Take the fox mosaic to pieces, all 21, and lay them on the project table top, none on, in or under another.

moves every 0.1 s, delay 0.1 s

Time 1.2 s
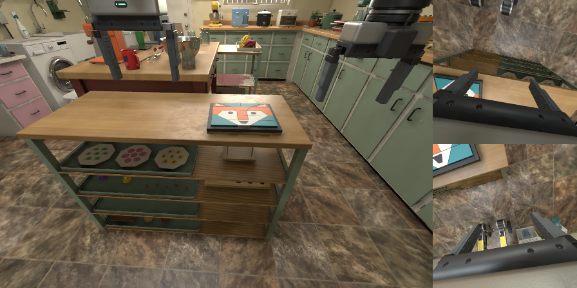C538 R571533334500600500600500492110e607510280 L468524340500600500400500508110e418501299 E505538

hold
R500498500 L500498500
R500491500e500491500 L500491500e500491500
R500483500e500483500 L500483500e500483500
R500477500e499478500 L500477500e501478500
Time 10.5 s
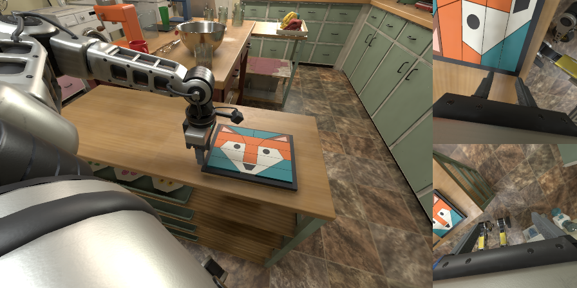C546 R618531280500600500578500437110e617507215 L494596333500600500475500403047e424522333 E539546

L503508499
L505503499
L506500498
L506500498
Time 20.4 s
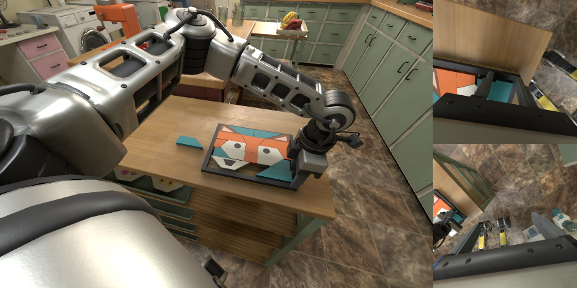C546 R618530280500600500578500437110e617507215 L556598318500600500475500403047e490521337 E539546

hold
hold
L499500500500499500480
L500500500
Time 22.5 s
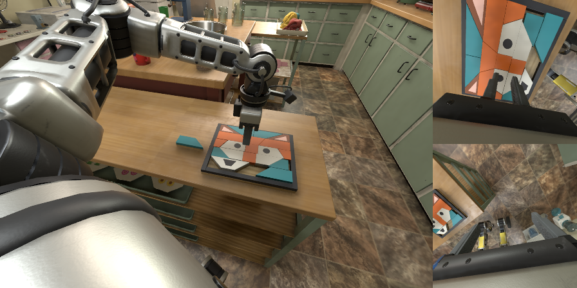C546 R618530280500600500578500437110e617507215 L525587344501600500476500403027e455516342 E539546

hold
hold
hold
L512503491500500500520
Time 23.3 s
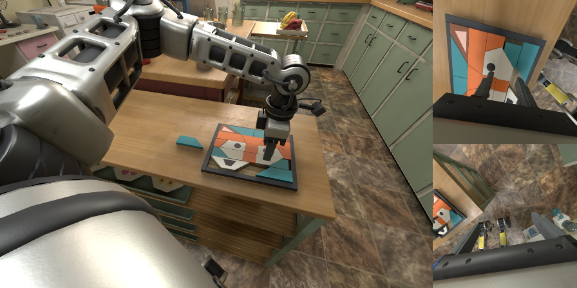C546 R618530280500600500578500437110e617507215 L541589331500600500476500403047e469515342 E539546

L540508468500500500500
L533507473
L524506480
L514505488500500500500
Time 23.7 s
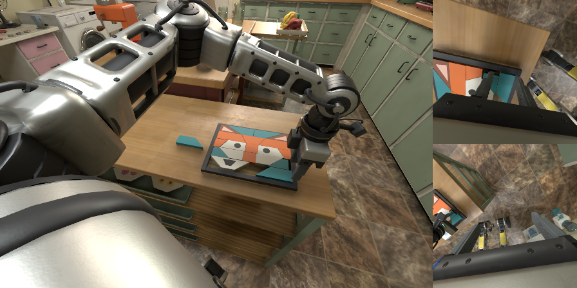C546 R618530280500600500578500437110e617507215 L558593318500600500476500403047e491518337 E539546

L506504495
L502502499
hold
hold
L500502500
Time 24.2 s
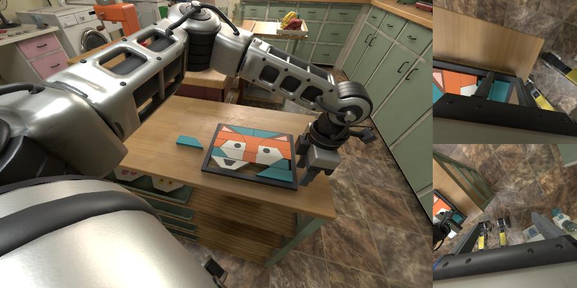C546 R618530280500600500578500437110e617507215 L559594316500600500476500403047e493519336 E539546

L500506500
L500510500
L500512500
L498508501
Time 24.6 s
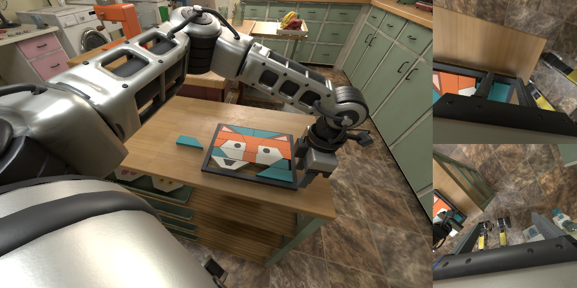C546 R618530280500600500578500437110e617507215 L559597316500600500476500403047e493520336 E539546

L496502502
L494500502
L494500502
L494500502
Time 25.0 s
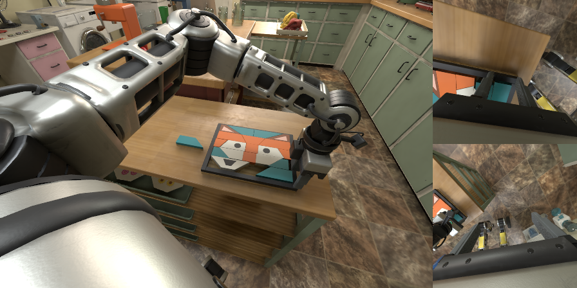C546 R618530280500600500578500437110e617507215 L557598317500600500476500403047e491521337 E539546

L494499501
L495499501
L496500501
hold
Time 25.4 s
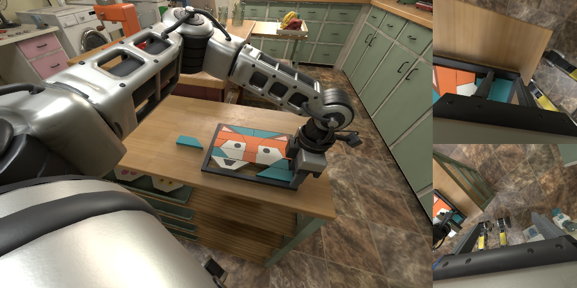C546 R618530280500600500578500437110e617507215 L555598318500600500476500403047e490521337 E539546

hold
hold
L500500500500500500479
L501500500
hold
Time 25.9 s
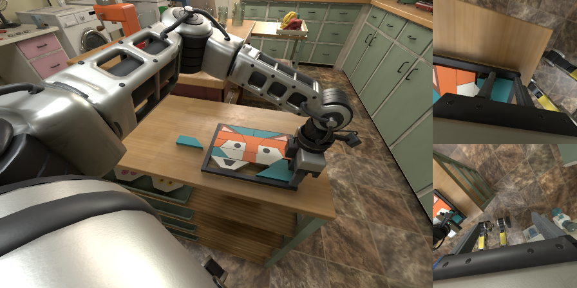C546 R618530280500600500578500437110e617507215 L555598318500600500476500403036e489521337 E539546

hold
hold
L500500499500500500509
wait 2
L501500500
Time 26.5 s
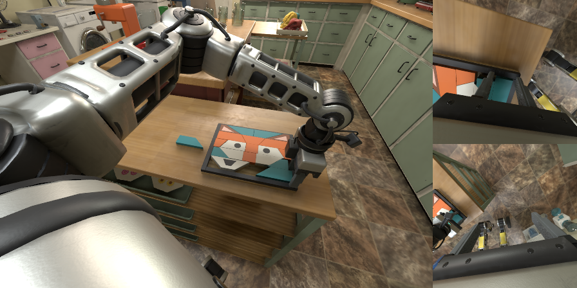C546 R618530280500600500578500437110e617507215 L555598317500600500476500403045e489521337 E539546

L501501500
L500502500
L500502500
hold
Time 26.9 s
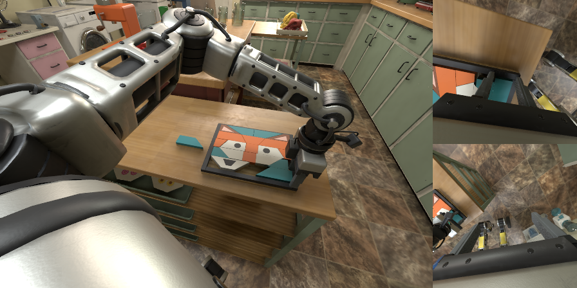C546 R618530280500600500578500437110e617507215 L555598317500600500476500403045e490521337 E539546

hold
hold
L500500500500500500481
hold
hold
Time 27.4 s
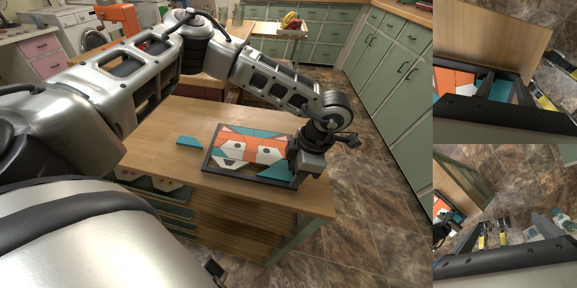C546 R618530280500600500578500437110e617507215 L555599317500600500476500403044e490521337 E539546

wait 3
L500498500
L500495500
L501491500
L500487500
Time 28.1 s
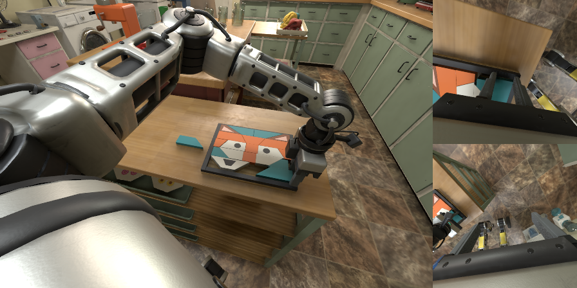C546 R618530280500600500578500437110e617507215 L556597317500600500476500403036e490520337 E539546

L500482500
L500477500
L495475505
L485478513e482485504
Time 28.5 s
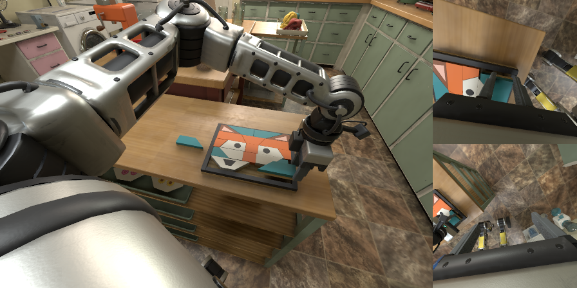C546 R618530280500600500578500437110e617507215 L555589317500600500475500403036e487515338 E539546

L474485521
L466496528
L462504533
L460505535
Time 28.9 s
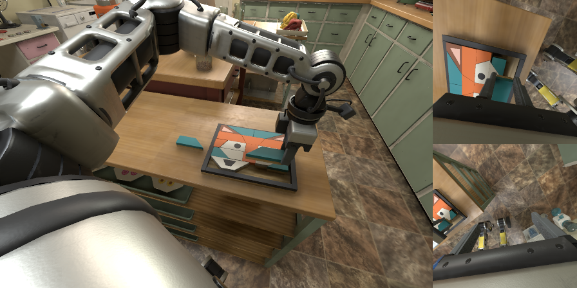C546 R618531280500600500578500437110e617507215 L545584326500600500476500403036e476513340 E539546

L459505534
L459505534
L460505532
L461506531e464503496
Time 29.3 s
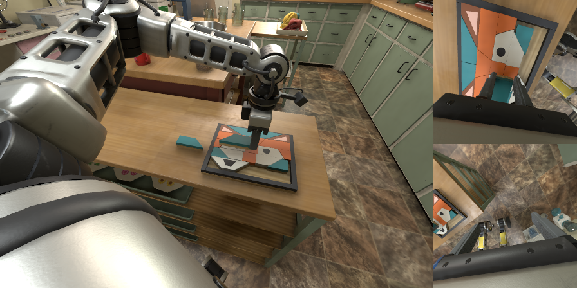C546 R618531280500600500578500437110e617507215 L528586341500600500476500403036e457516342 E539546

L461506532
L461504533
L460505533
L461508532
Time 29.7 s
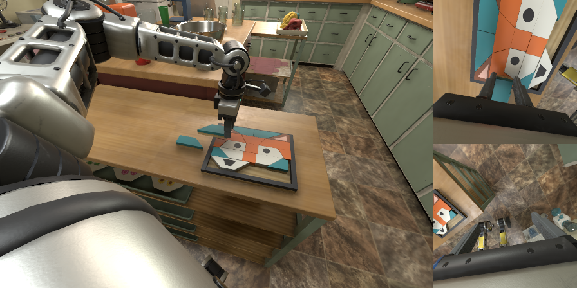C546 R618530280500600500578500437110e617507215 L511588355500600500476500403036e442518340 E539546

L468515526
L481526516
L492529508
L498524503e504505502
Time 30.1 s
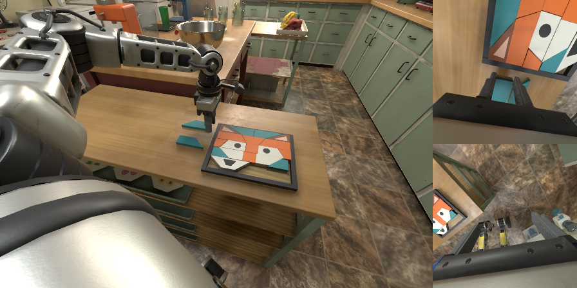C546 R618530280500600500578500437110e617507215 L498595366500600500476500403036e433522338 E539546

L500514501e505500502
L501506499
hold
L500500500
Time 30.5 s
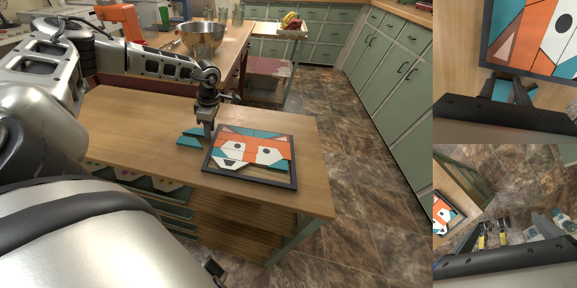C546 R618531280500600500578500437110e617507215 L497603367500600500476500403036e435524339 E539546

hold
L500500500500500500514
L500499500500500500511
hold
hold
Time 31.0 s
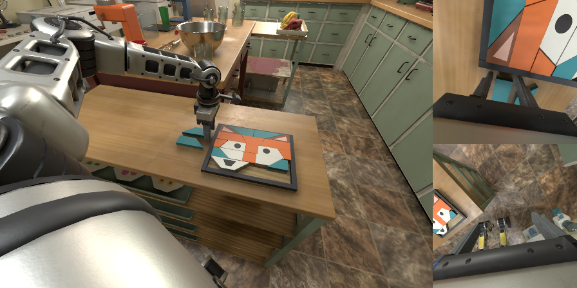C546 R618531280500600500578500437110e617507215 L497602367500600500476500403047e435524339 E539546

L500494500
L501483500
L507476494
L518478483
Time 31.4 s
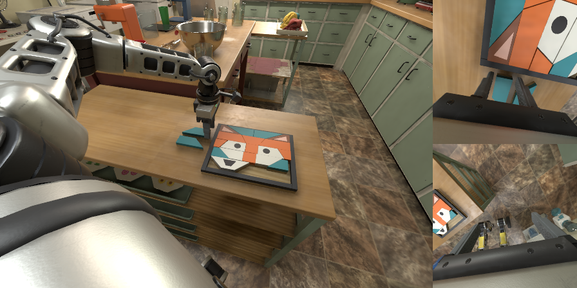C546 R618531280500600500578500437110e617507215 L498598366500600500476500403047e434522338 E539546

L527486473499500501500
L533494467498500501500
L535499464497500501500
L536501463e532495507
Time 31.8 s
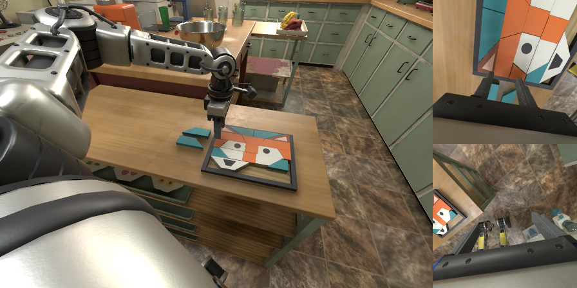C546 R618531280500600500578500437110e617507215 L508592356499600499476499403047e440520340 E539546

L536501463498500500500e534495506
L536500464e535495504
L536499465498500500500
L536499465498500500500
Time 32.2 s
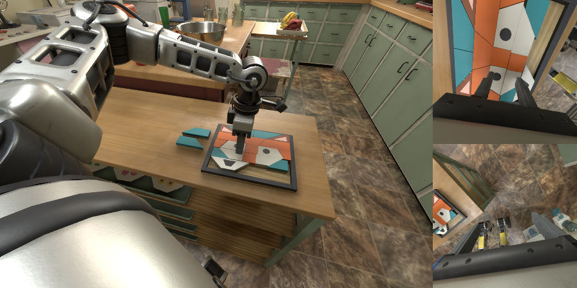C546 R618530280500600500578500437110e617507215 L525592338498600496476496403047e459518343 E539546

L532499469498500500500
L525500476
L516502484
L508503491
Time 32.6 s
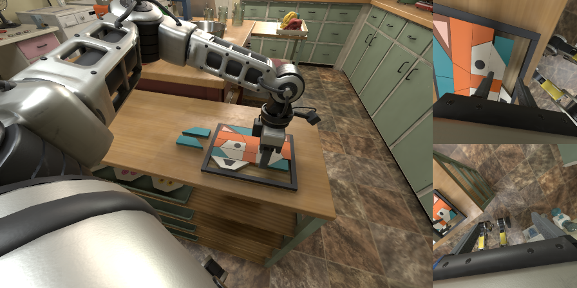C546 R618530280500600500578500437110e617507215 L537592327498600494476494403047e469518342 E539546

L503503497
hold
hold
hold
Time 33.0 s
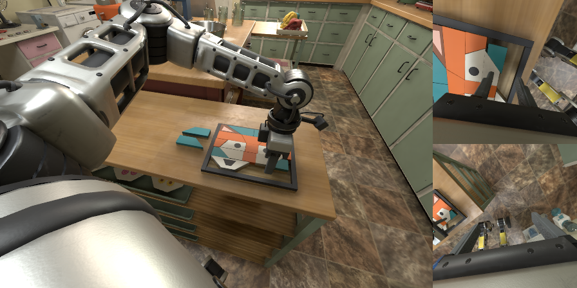C546 R618530280500600500578500437110e617507215 L539593325498600494476494403047e472518342 E539546

L501507500
L501513500
L499511496
L498504491
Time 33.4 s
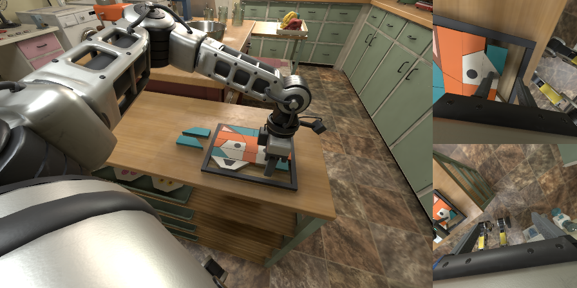C546 R618530280500600500578500437110e617507215 L539596325498600494476494403047e473520342 E539546

L496502487
L496503487
L496503487
L496502487
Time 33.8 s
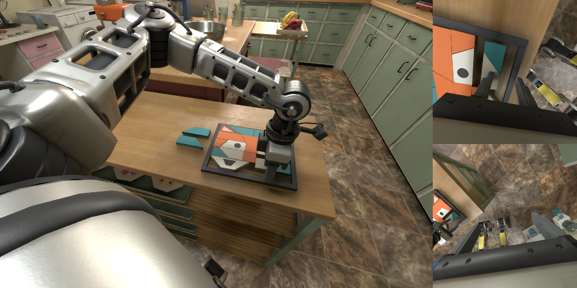C546 R618530280500600500578500437110e617507215 L538597320499600495476495403047e473520342 E539546

L497497491
L499492499500500500500e500492499
L501491513503500499500
L501495523505500499500
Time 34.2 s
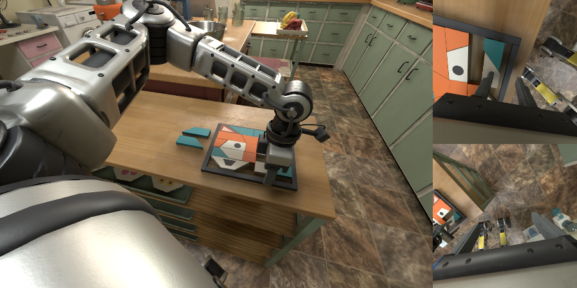C546 R618530280500600500578500437110e617507215 L538595318499600495476495403047e473518342 E539546

L500498519504500499500
L500499509
hold
hold
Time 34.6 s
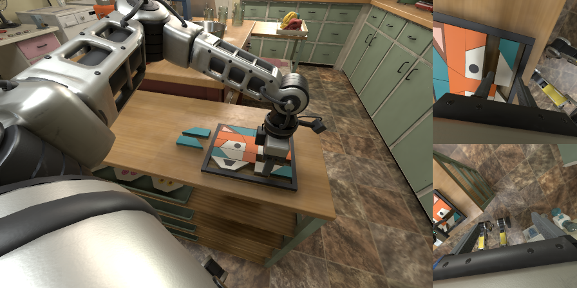C546 R618530280500600500578500437110e617507215 L538594325500600500476500403047e471517342 E539546

hold
L501503500
L502506501500499500500
L502510501
L501513500
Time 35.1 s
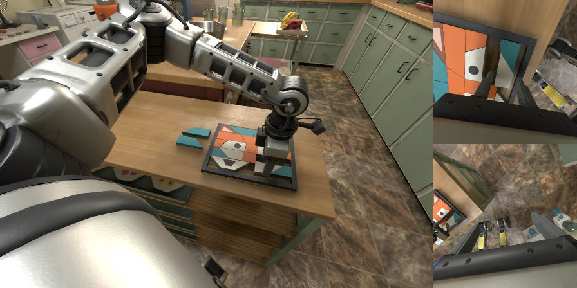C546 R618530280500600500578500437110e617507215 L538596325500600500476500403047e472518342 E539546

L500509500
hold
hold
hold
L500500500500500500480
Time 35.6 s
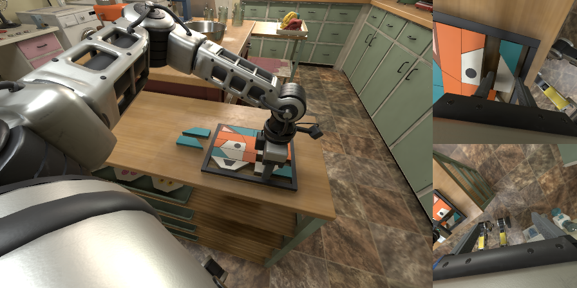C546 R618530280500600500578500437110e617507215 L538599325500600500476500403047e472519342 E539546

hold
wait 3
L500499500
L500496501
L501491501
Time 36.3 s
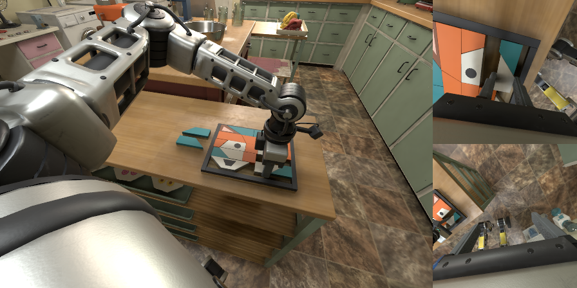C546 R618530280500600500578500437110e617507215 L538599325500600500476500403036e472519342 E539546

L501483501
L500474500
L493472502
L482476504
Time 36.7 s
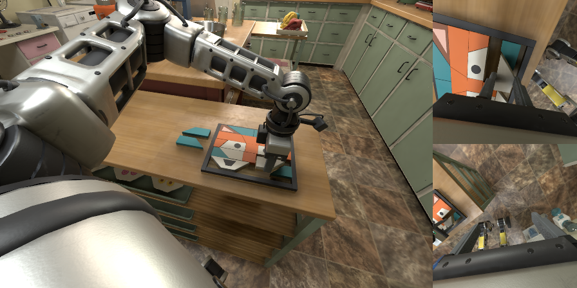C546 R618530280500600500578500437110e617507215 L539591325500600500476500403036e471516342 E539546

L470485508
L459496512
L453504514e452502497
L451506514
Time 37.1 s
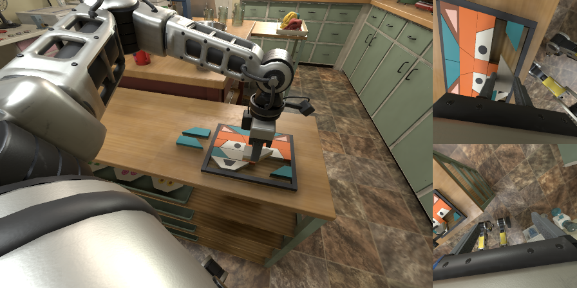C546 R618530280500600500578500437110e617507215 L526585328500600500476500403036e457514342 E539546

L450506513500501501500
L450506513
L450504513
L450504513
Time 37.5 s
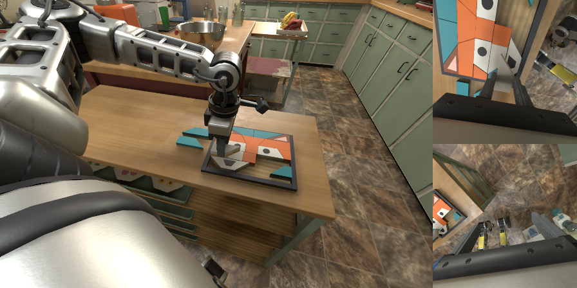C546 R618531280500600500578500437110e617507215 L505587334500600500475500403036e434518338 E539546

L452505513
L454508512
L463516510
L479526506
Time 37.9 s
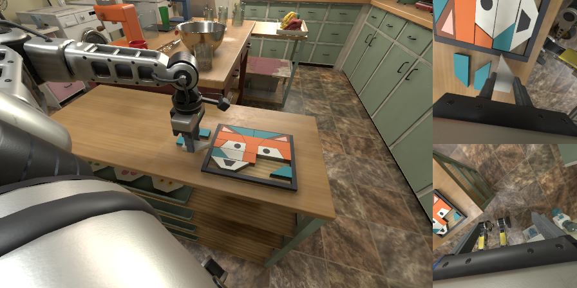C546 R618531280500600500578500437110e617507215 L482591341500600500476500403036e411526324 E539546

L492529503
L498524501
L500515500
L501506500
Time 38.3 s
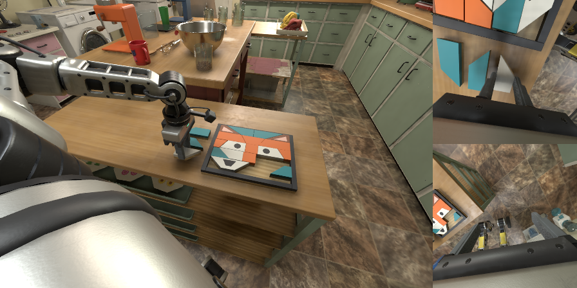C546 R618531280500600500578500437110e617507215 L478602342499600500475500403036e411528324 E539546

hold
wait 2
L500499500500500500514
L500499500500500500511
hold
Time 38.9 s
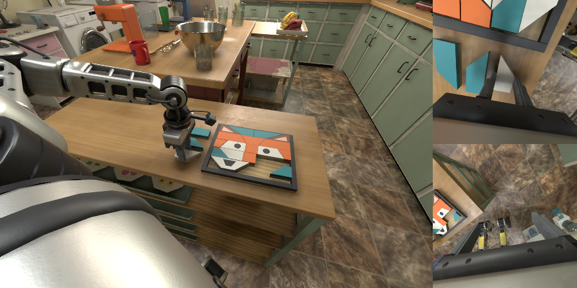C546 R618531280500600500578500437110e617507215 L478602342500600500476500403036e411528324 E539546

hold
hold
hold
L500493500
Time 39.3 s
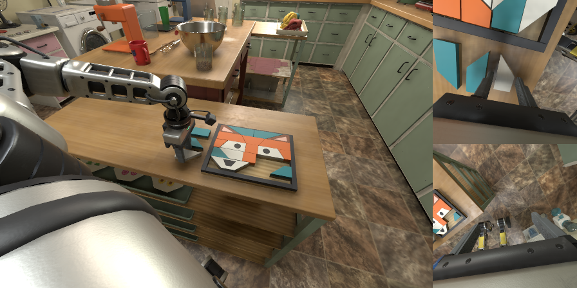C546 R618531280500600500578500437110e617507215 L478602342500600500476500403047e411528324 E539546

L501480500
L512474497
L531479493e524487519
L545489490e539480529
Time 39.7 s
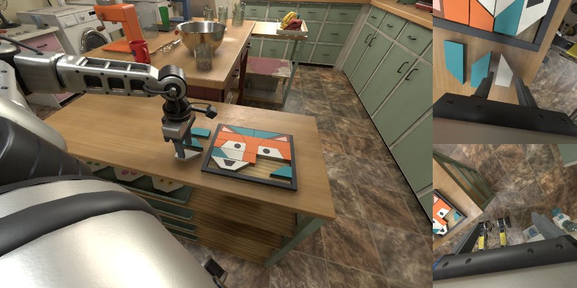C546 R618531280500600500578500437110e617507215 L480595341500600500476500403047e411527324 E539546

L551496487e548481530
L552500486
L553502486
L554502487
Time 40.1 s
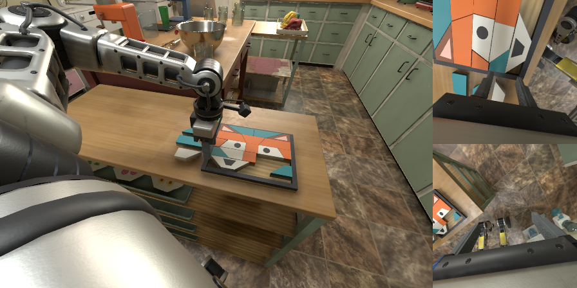C546 R618530280500600500578500437110e617507215 L501592336499600500476500403047e432519337 E539546

L554502487
L554501486
L554500485
L554500485e556498498
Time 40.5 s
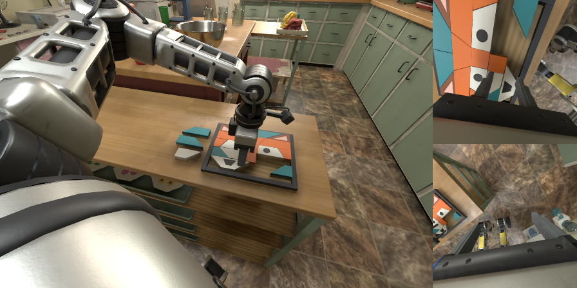C546 R618530280500600500578500437110e617507215 L525592330499600500476500403047e457517342 E539546

L555501485e557499493
L549501487
L538501490
L525500494
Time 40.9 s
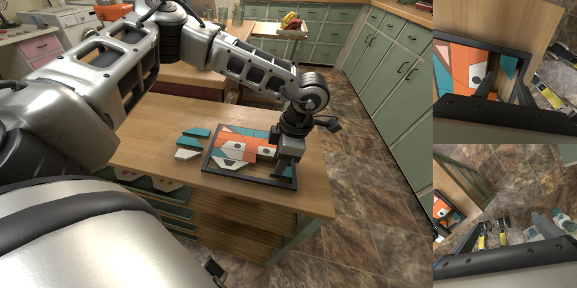C546 R618531280500600500578500437110e617507215 L549593323499600500476500403047e484518339 E539546

L512502497
L504502499
hold
L500500500
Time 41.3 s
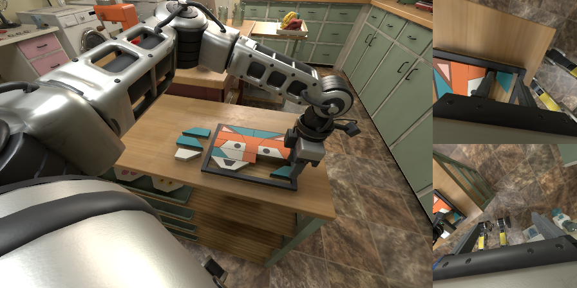C546 R618530280500600500578500437110e617507215 L555594322499600500476500403047e488519338 E539546

hold
hold
L499503501
L498506501
L499510500
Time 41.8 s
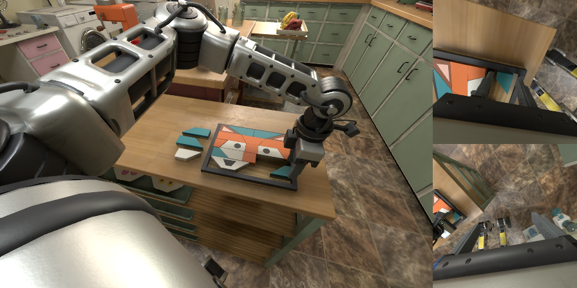C546 R618530280500600500578500437110e617507215 L554595322500600500476500403047e487519338 E539546

L500512499
L500509500
hold
L500500500
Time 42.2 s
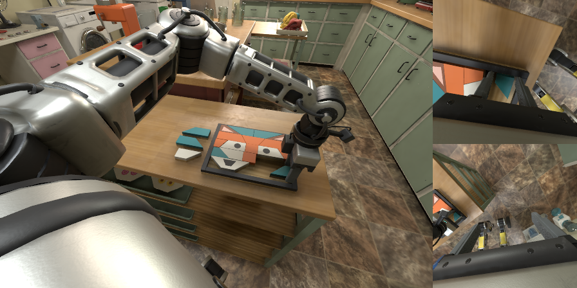C546 R618531280500600500578500437110e617507215 L554599322500600500476500403047e488521338 E539546

hold
L500500500500500500480
hold
hold
hold
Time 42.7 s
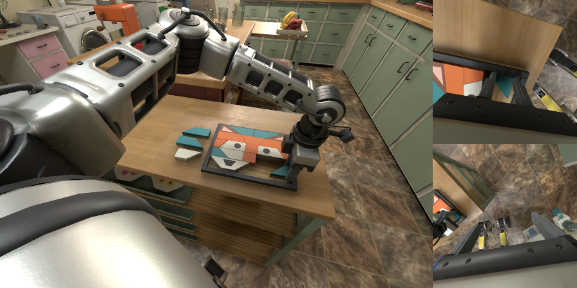C546 R618530280500600500578500437110e617507215 L554599322500600500476500403036e488521338 E539546

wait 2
L500499500
L499494500
L499488500
L499478501
L498472503
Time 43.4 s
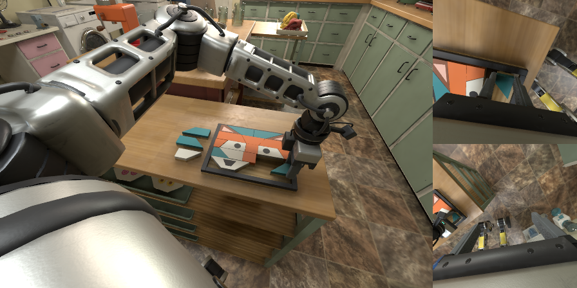C546 R618531280500600500578500437110e617507215 L554593322500600500476500403036e486518338 E539546

L490473511
L481479520
L471489529
L465499536
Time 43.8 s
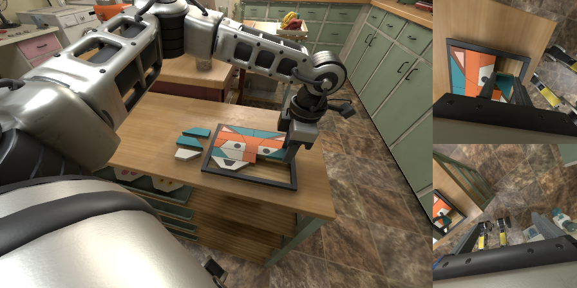C546 R618531280500600500578500437110e617507215 L546584330500600500476500403036e476514341 E539546

L462505539e459502506
L462506540e462501503
L463505540
L463504539
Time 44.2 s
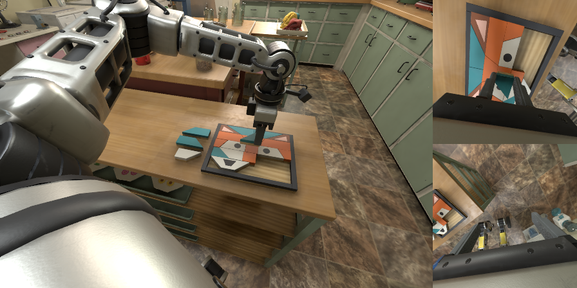C546 R618530280500600500578500437110e617507215 L530586347500600500476500403036e459516342 E539546

L463504540
L464504541
L464505541
L464506541
